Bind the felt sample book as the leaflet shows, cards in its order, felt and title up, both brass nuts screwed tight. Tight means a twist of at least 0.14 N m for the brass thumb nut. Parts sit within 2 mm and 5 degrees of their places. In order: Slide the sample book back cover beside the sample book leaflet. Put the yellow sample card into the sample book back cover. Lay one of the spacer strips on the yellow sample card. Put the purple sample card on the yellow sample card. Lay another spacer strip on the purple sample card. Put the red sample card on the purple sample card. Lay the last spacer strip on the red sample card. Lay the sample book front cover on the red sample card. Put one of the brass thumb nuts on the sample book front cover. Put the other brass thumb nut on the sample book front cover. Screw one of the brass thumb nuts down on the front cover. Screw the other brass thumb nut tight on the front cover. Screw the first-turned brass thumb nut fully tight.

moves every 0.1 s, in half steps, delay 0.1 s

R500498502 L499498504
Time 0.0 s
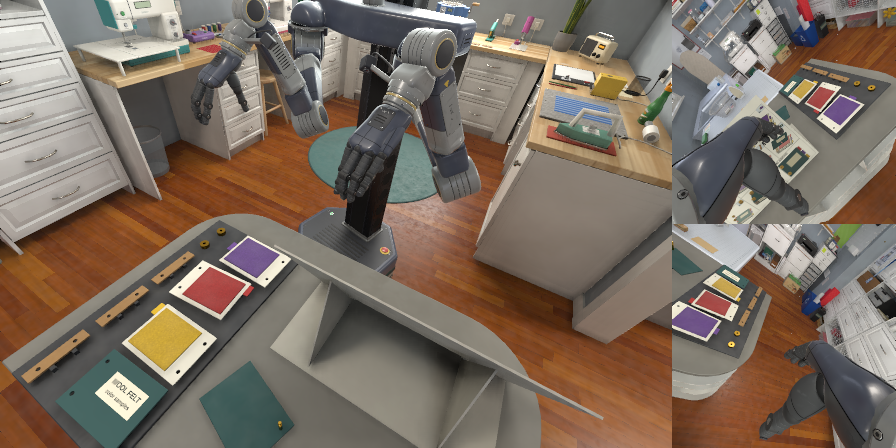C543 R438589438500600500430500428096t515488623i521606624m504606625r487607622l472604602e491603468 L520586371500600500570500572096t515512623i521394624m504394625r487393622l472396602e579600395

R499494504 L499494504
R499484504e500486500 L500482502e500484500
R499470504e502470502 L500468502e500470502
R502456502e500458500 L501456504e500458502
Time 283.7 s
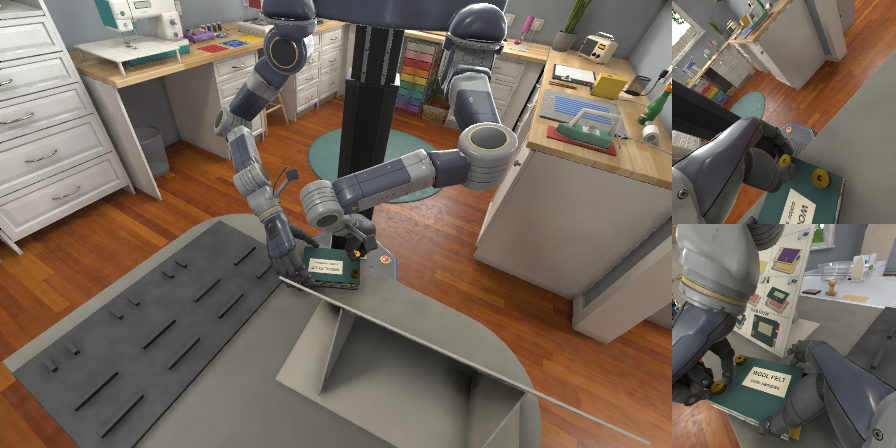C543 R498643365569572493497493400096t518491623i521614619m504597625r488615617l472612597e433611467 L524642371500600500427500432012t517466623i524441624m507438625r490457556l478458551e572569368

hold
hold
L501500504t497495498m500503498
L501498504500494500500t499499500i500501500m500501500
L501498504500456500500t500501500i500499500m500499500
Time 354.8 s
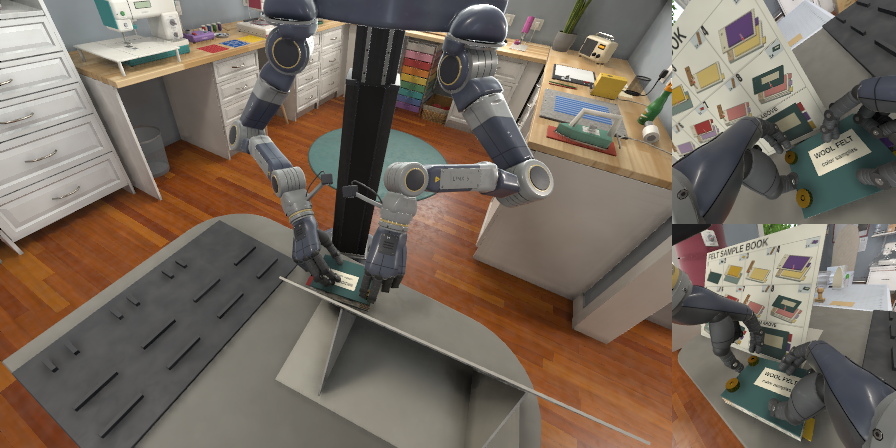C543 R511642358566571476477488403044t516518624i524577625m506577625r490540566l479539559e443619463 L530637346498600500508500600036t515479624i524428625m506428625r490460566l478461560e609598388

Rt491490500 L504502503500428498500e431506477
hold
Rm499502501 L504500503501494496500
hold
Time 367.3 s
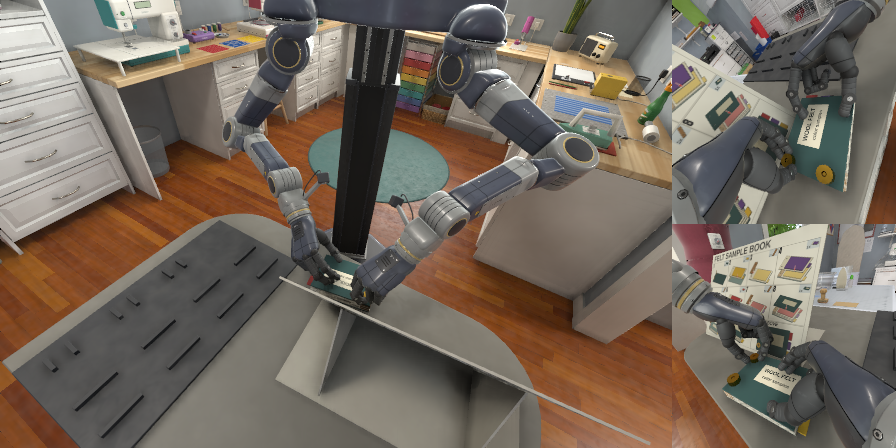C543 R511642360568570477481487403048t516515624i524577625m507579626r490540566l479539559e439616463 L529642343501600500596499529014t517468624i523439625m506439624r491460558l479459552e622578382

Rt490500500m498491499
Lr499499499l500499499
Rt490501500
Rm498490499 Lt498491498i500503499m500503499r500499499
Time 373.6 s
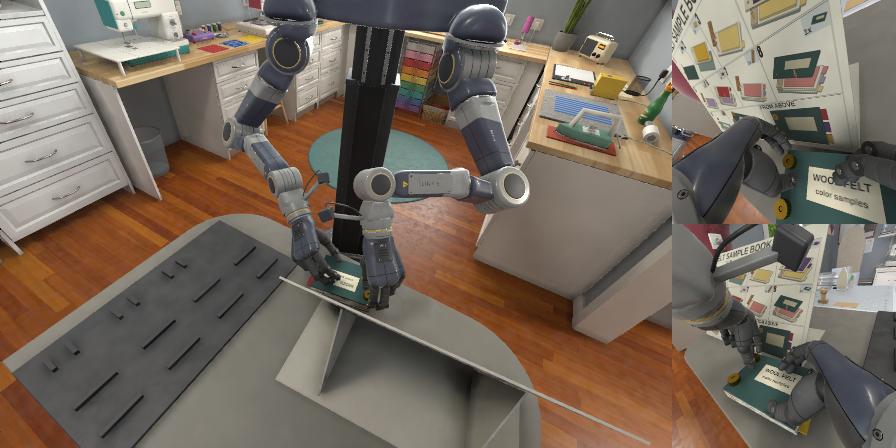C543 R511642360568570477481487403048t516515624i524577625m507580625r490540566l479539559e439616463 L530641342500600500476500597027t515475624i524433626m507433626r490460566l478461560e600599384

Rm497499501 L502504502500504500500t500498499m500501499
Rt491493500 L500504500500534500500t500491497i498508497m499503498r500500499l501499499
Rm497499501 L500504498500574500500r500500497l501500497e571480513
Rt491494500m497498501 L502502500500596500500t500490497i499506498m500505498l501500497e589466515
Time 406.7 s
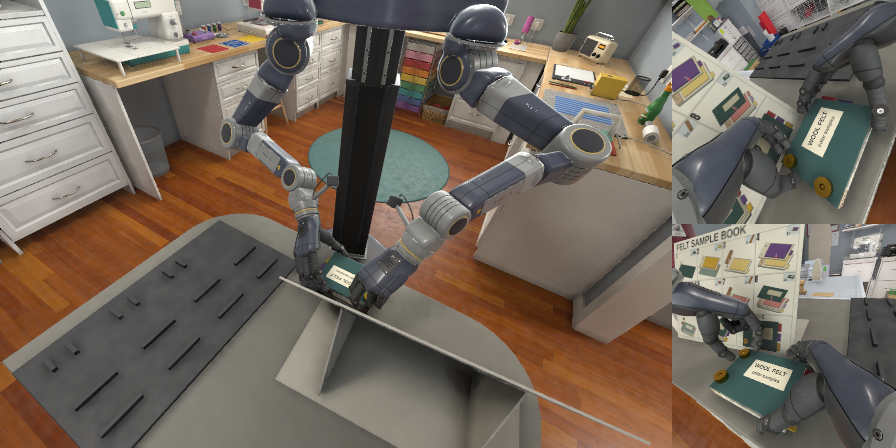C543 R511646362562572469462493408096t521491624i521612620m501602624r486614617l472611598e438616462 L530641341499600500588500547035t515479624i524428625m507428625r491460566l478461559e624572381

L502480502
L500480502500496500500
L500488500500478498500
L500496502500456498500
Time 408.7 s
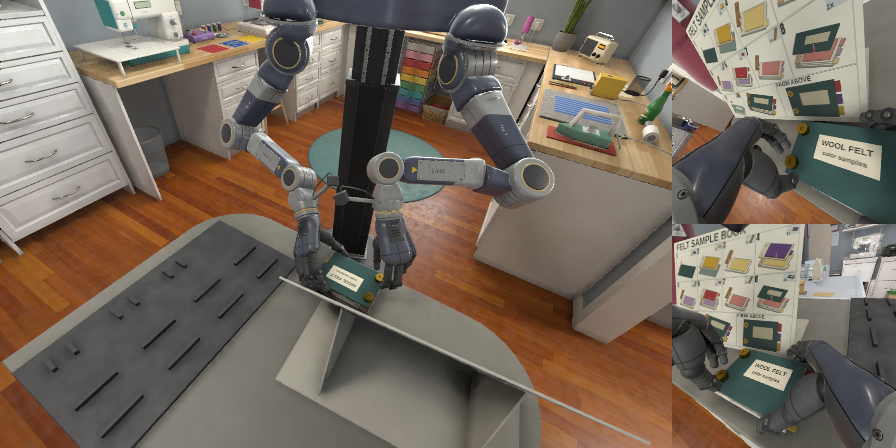C543 R511646362562572469462493408096t521491624i521612620m501602624r486614617l472611598e438616462 L538640355499600500471500596035t515479624i524428625m507428625r491460566l478461559e608592382

hold
hold
L500500500t500491500i500508500m500508500
L500502498t500487500i500511500m500512500
Lt500488500i500511500m500512500
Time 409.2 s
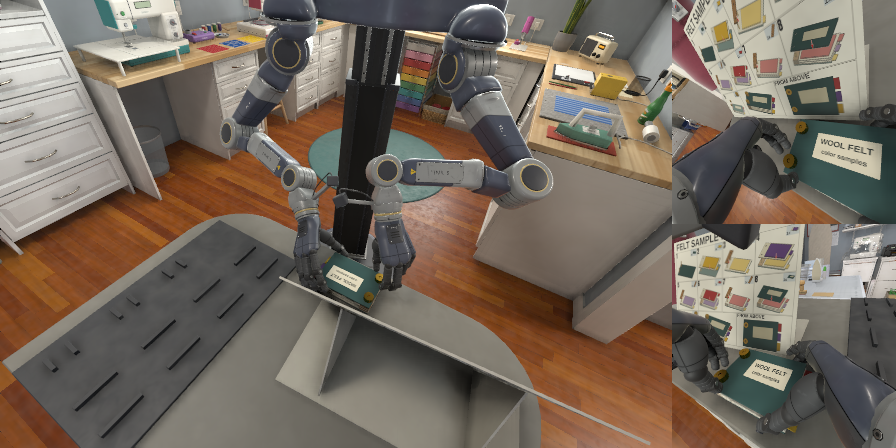C543 R511646362562572469462493408096t521491624i521612620m501602624r486614617l472611598e438616462 L537641355500600500471500596032t515477625i524430625m507430625r491460566l478461559e608593382

L502502500500504500500t500496499i499501500m500501500
L502502500500530500500t501488497i499504499m499504498r500499498l501500498
L502502498500558500500t500495499i500502500m500502500r500499500l501500500e560464507
L502502498500572500500t500489497i500506499m500505499r499499499l501500499e570450509
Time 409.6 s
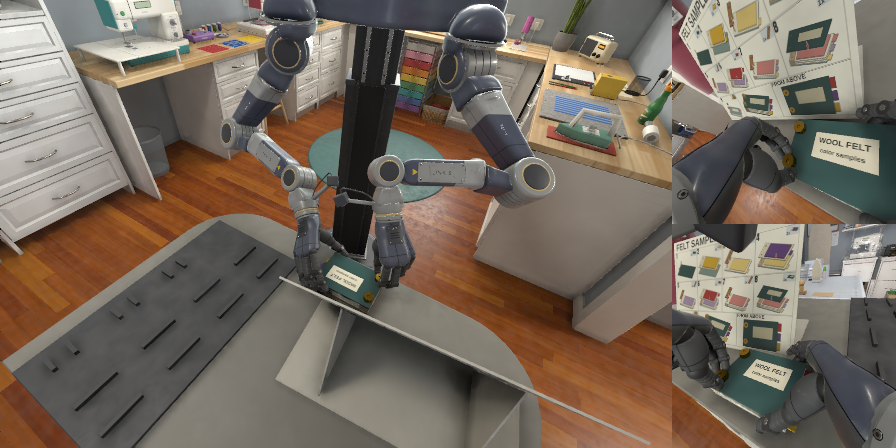C543 R511646362562572469462493408096t521492624i521612620m501602624r486614617l471611598e438616462 L537641355500600500486500599018t516471625i523437625m506438625r491460565l478461559e614589383

L500502500500576500500t500482495i499508498m500508498r499500497l501500498e569446511
L500502502500576500500t501478493i498509497m499509496e563444512
L500502502500576502500r500500497l501499498e553436510
L500502502500576500500r500500497l501499498e540424502
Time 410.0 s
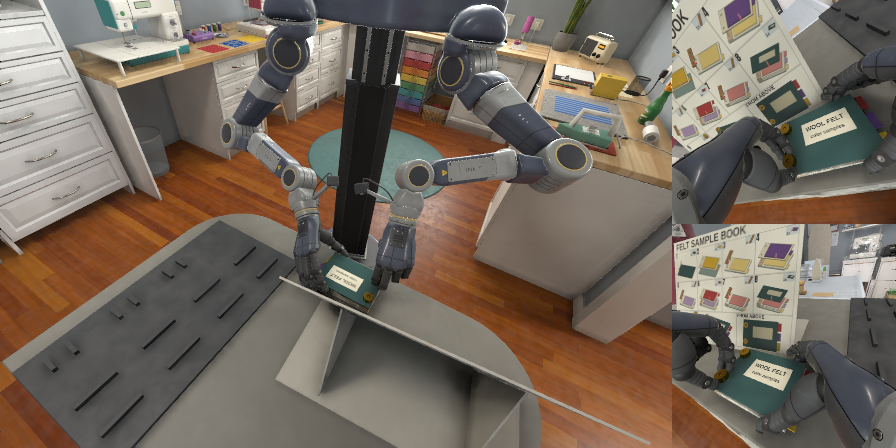C543 R511646362562572469462493408096t521492624i521612620m501602624r486614617l472611598e438616462 L537641354500600500534500594017t516471625i524439626m506439625r490460563l478461557e624580385

L500502502500570500500l501499498e522418492
L502500502500544502500r500500497l501499498e509444494
Lr500500497l500499498e504478499
Ll500499498
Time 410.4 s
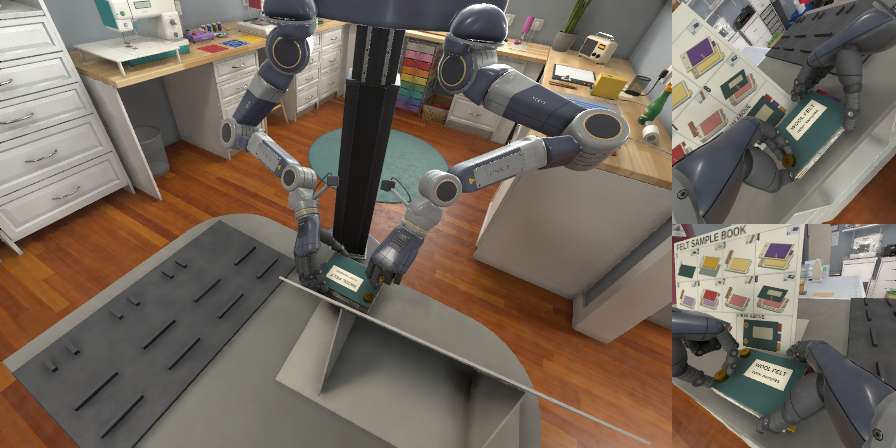C543 R511646362562572469462493408096t521492624i521612620m501602624r486614617l471611598e438616462 L537642354500600500573500568016t515470625i524438625m505439625r490460560l478459554e630565384

Lr500499498l500499498
L500500500t502480494
L500498500t501486496i499504498m501504498r499499501l501501500
L502498500500494500500t500498499i500496500m501495500r499500505l501501504
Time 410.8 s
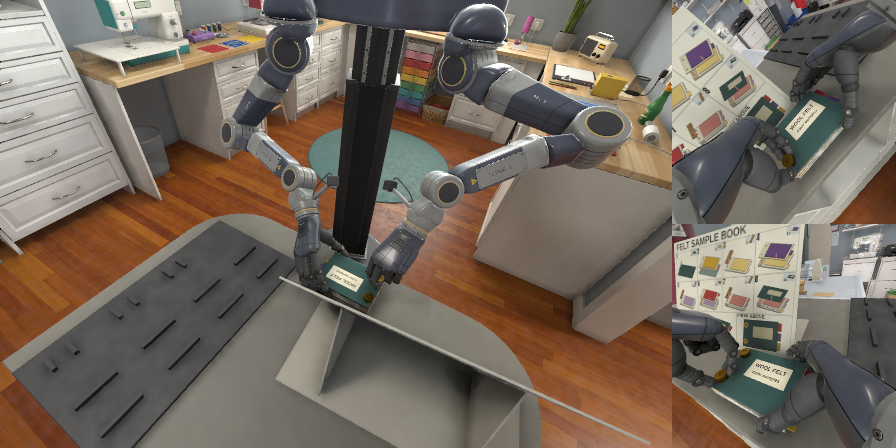C543 R511646362562572469462493408096t521492624i521612620m501602624r486614617l471611598e438616462 L537642354500600501573500568016t515470625i524438625m505439625r491460557l477458552e630564384

L502498502500460500500t500507500i500491500m501490500r500501506l502503506
L502498500500422500500t500508500m501490500r500501506l502502506e474594509
L500498500498404500500r500500504e448596496
L500498502498400500500i500498500m500498500e423584486
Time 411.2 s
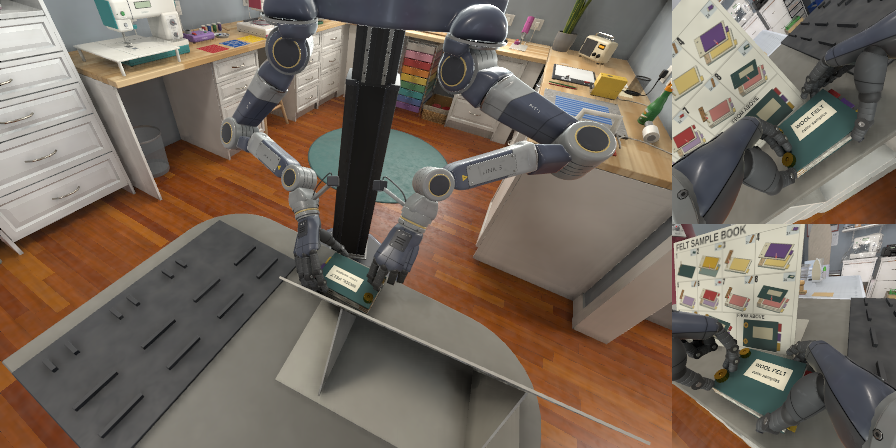C543 R511646362562572469462493408096t521492624i521612620m501602624r486614617l472611598e438616462 L538642354500600501551499586028t515474625i524431625m506431625r491461564l478461558e628575386

L500498502500398500500e410574483
L502500502500406498500e407560485
L501500504498442498500
L499500504498478498500
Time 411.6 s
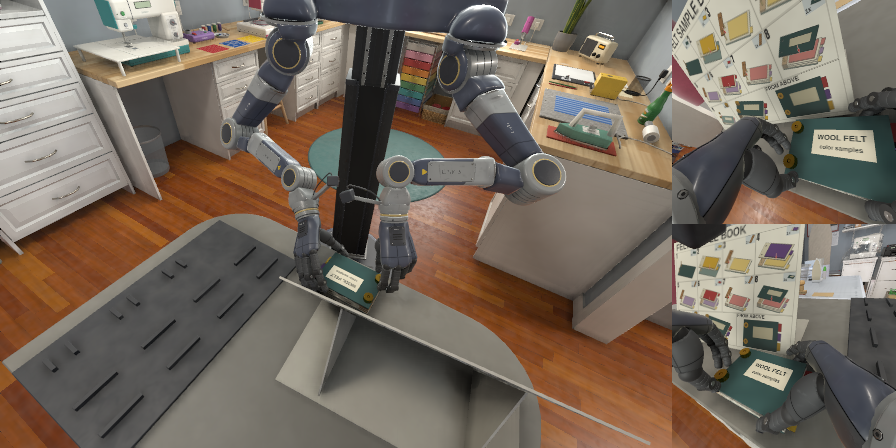C543 R511646362562572469462493408096t521492624i521612620m501602624r486614617l472611598e438616462 L538641354499600500475499597033t515477624i524429625m506429625r490460566l478461560e609592383

hold
L502498502
Lt500495500i500505500m500504500
L500500500t500487500i500512500m500511500
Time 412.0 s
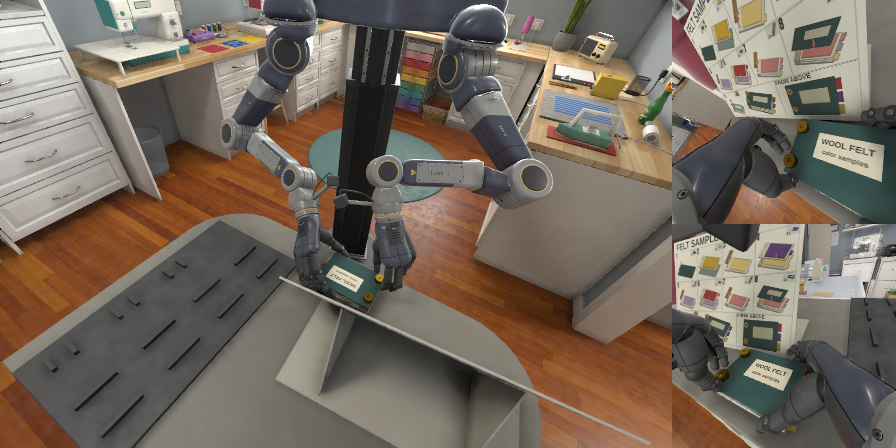C543 R511646362562572469462493408096t521492624i521612620m501602624r486614617l471611598e438616462 L538641354500600500471500596032t515476625i524430626m506430625r490460566l478461560e608593383

L498500498i500512500m500511500
L498500500t500497499i500502499m500501500
L500502500500506500500t501488497i499506498m500504499r500499499l501499498
L500502500500532500500t501494499i499504499m500501500r500499500l501500500
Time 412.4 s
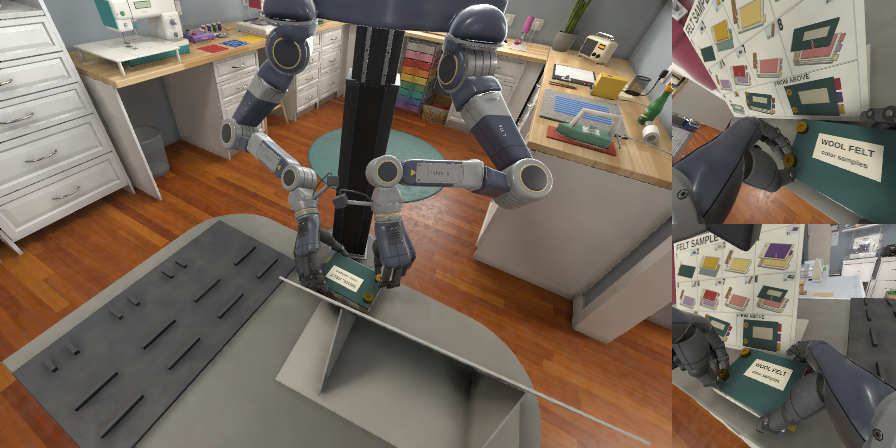C543 R511646362562572469462493408096t522492624i521612620m501602624r486614617l471611598e438616462 L537641354500600500471500596019t514471625i524437626m506437625r490460566l478461560e608593382

L500500498500558500500t501488497i499508499m500506499r500499499l501500499e558464507
L500502500500572500500t502481494i499511497m500507497r500500497l501500497e570452509
L500502502500574500500t502478493m499508496l501500497e569448513
L498502502500574500500i498511497m499507497r499500497e561444511
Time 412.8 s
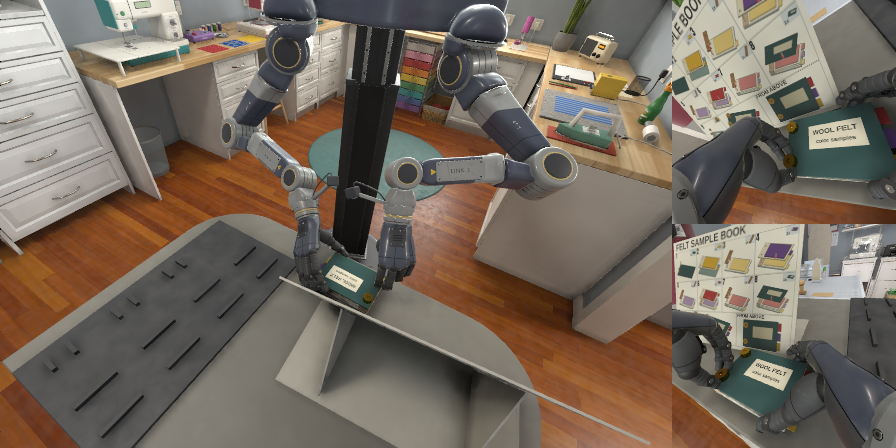C543 R511646362562572469461493408096t522492624i521612620m501602624r486614617l471611598e438616462 L538641354500600500520500598017t516471625i525438626m506440625r491460563l478461557e621583384

L498502502500576502500r499500497l501499498e551436508
L497502504500576502500l501499498e541426500
L497502504500570500500r500500497l501499498
L497500504500544500500r500499497l500499498
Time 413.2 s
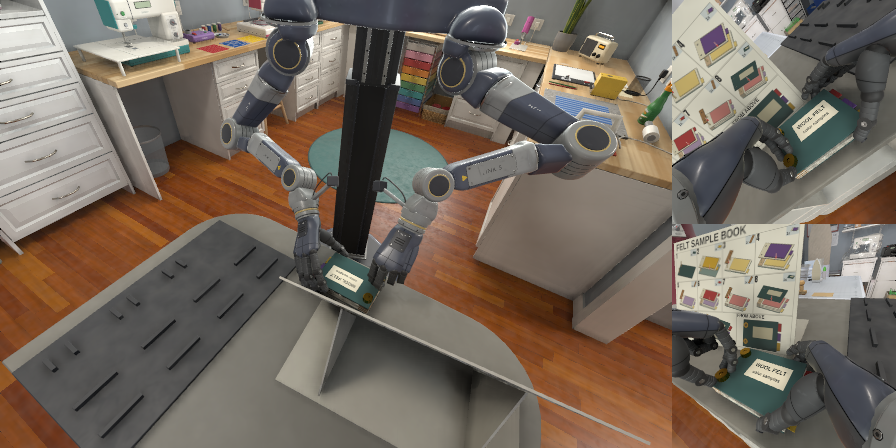C543 R511646362562572469462493408096t521492624i521612620m501602624r486614617l471611598e438616462 L537641353500600500569500573016t516470625i524438626m505441624r490460560l478460554e630568384

Ll500499498
Ll500499498
Li498512496r499499498l501499498
Lt499501500i500498499m501494501r500501506l501501505
Lt499507500i500491499m501487501r500501507l502502505
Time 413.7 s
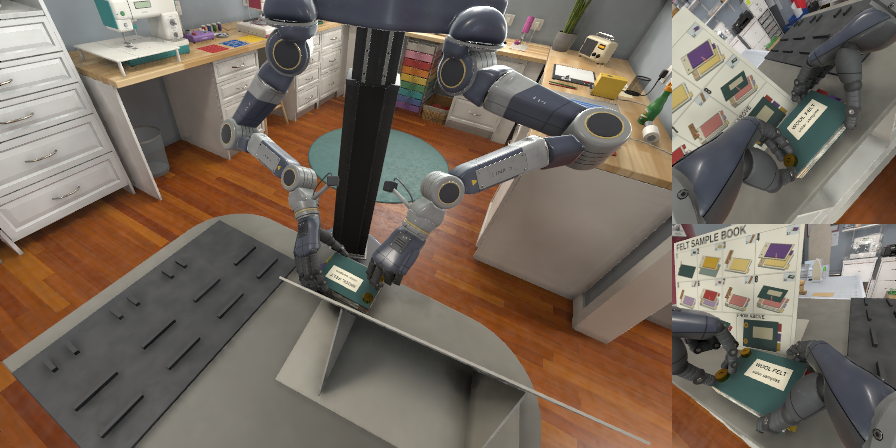C543 R511646362562572469462493408096t521492624i521612620m501602624r486614617l472611598e438616462 L537641353500600499573500568016t516470625i524437626m505441624r490459557l477458552e630565384

L497498504502494500500l501501505
L499498504502460500500i500494500r500499504l501501503
L502498502500422500500e474592509
L502498500498402500500e447596498
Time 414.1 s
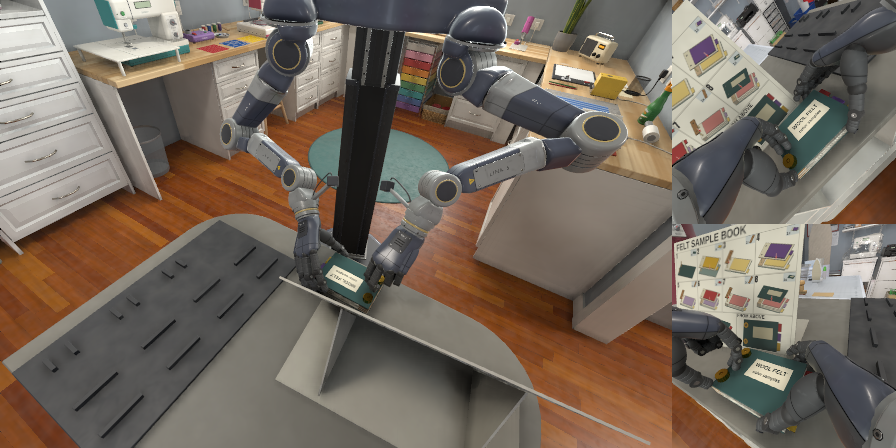C543 R511646362562572469462493408096t521492624i521612620m501602624r486614617l471611598e438616462 L537641354500600501565500576032t515476625i524429625m506429625r491460564l478460558e630570385

L502498500498398500500e423584488
L502498500500398500500l501500500e410572483
L502500500500406498500e407558485
L502500502498440498500
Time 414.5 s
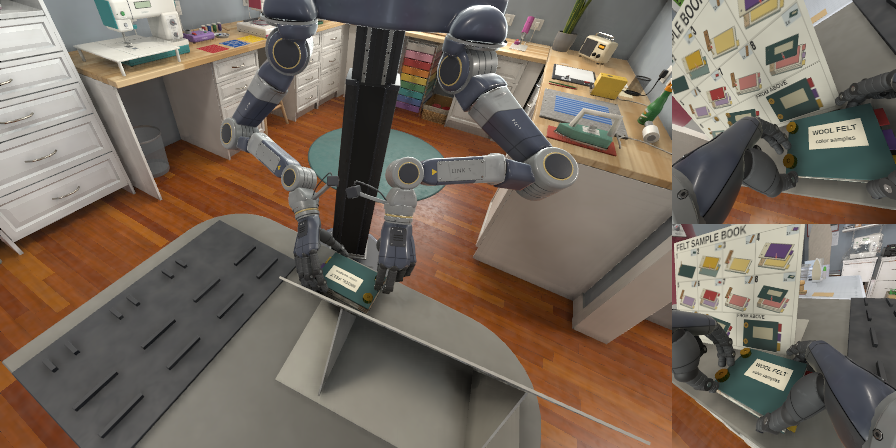C543 R511646362562572469462493408096t521492624i521612620m501602624r486614617l471611598e438616462 L537641354498600501489499599034t515477625i524429626m506428625r491460566l478461560e611591383

hold
L504500503500496498500
hold
hold
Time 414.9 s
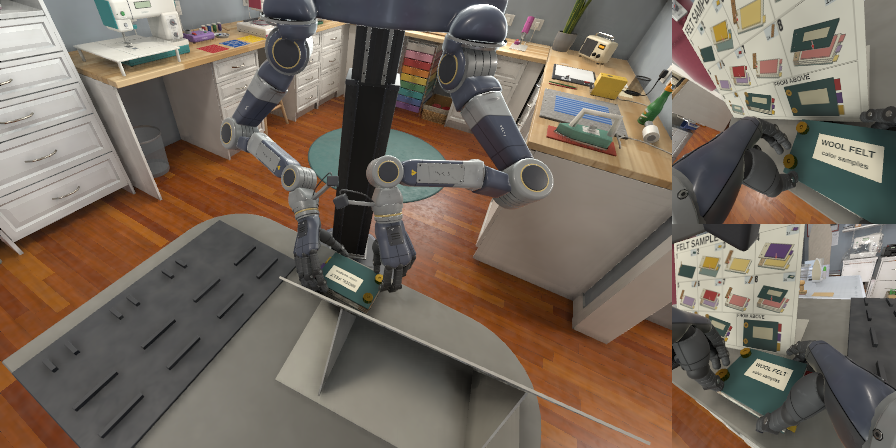C543 R511646362562572469462493408096t521492624i521612620m501602624r486614617l472611598e438616462 L538641354500600500471500596034t515477625i524429626m506428625r491460566l478461560e608593383

L500498502t500494500i500505500m500504500
Lt500487500i500513500m500512500
L500500500t500491500m500512500
Lt500494500i500507500m500506500
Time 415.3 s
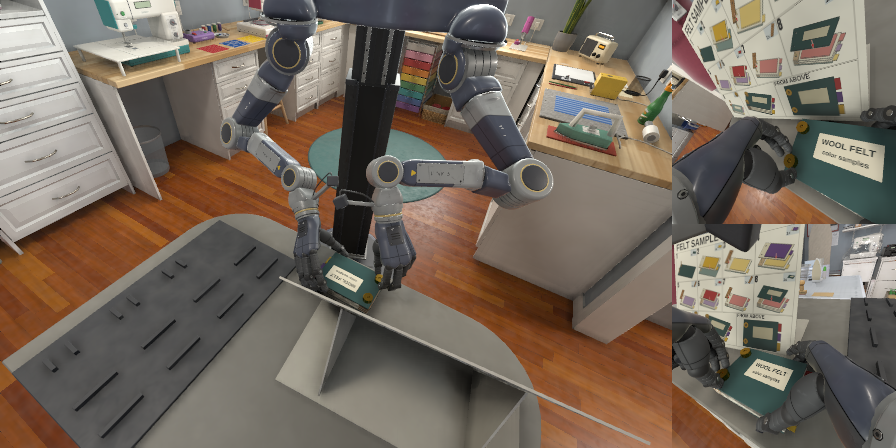C543 R511646362562572469462493408096t522492624i521612620m501602624r486614617l472611598e438616462 L538641354500600500471500596019t514471626i525437626m506438626r491460566l478461560e608593382

L500502500t501492498i499505499m500502499
Lt502483495i498509497m500505498r499500498l501500498
Lt501491497i499506498m500502499r499500500l501500500
Lt502483495i498509497m499505498r500500498l501500498
L502502500500504500500t503476493i498513496m499508497r500500497l501500497
L500502500500530500500t503473491i497514495m499510496
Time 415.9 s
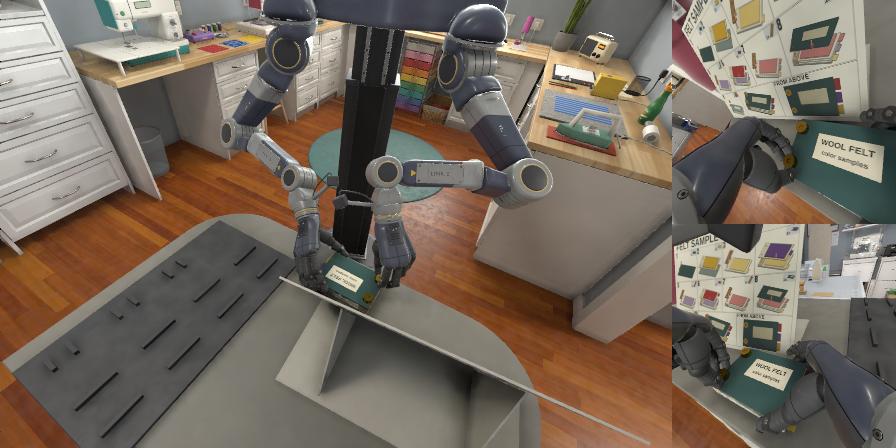C543 R511646362562572469462493408096t522492624i521612620m501602624r486614617l472611598e438616462 L537641354500600500472500596016t514471625i524438626m506441625r490460564l478461558e608593383

L500500500500558500500r500500497e560466507
L500500500500574502500r500500497l501499498e571452509
L500500500500576502500t501473491l501499498e571448513
L500500502500576500500r499500497l501499498e561444513
